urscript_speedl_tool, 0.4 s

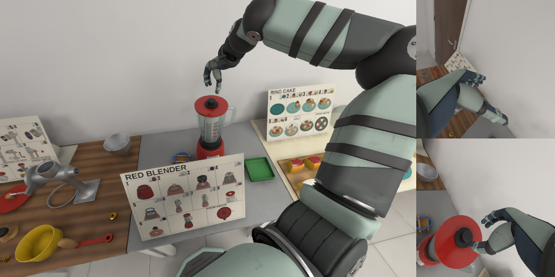R 17 284 493, -4 100 0, -52 -2 86, 44, tips 13 11 104, 20 67 106, 5 68 105, -8 34 56. L -440 16 181, 41 33 85, 90 -32 -31, 81, tips 13 10 103, 18 -89 104, 3 -89 105, -11 -90 102. Base. Head -28 49. Camera 709, 0 75 66, 100 0 0

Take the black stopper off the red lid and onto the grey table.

speedl(in_tool([-0.003, 0.002, 0.022, 0.01, -0.08, -0.11]), a=5) # right
rq_move(115) # right
set_thumb([0.000, 0.000, 0.000]) # right
set_index([0.000, 0.000, 0.000]) # right
set_middle([0.000, 0.000, 0.000]) # right
set_ring([0.000, 0.000, 0.000]) # right
speedl(in_tool([0.000, 0.000, 0.000, 0.00, 0.00, 0.00]), a=5) # left
rq_move(0) # left
set_thumb([0.000, 0.000, 0.000]) # left
set_index([0.000, 0.000, 0.000]) # left
set_middle([0.000, 0.000, 0.000]) # left
set_ring([0.000, 0.000, 0.000]) # left
set_base([0.000, 0.000, 0.000])
set_head([0.00, 0.00])
